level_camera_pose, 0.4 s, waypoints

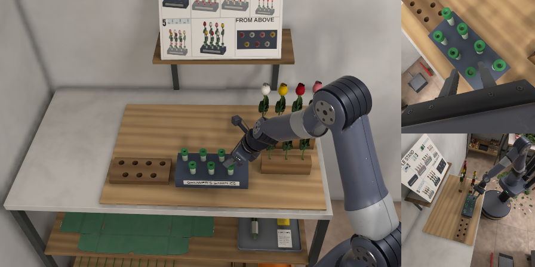R 47 1075 919, -46 84 28, 52 0 85, 42. Base. Camera 2014, -3 72 69, 100 5 0
R512769480454584528552500585042 B500500500

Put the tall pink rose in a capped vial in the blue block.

R512766475453583529554500584028
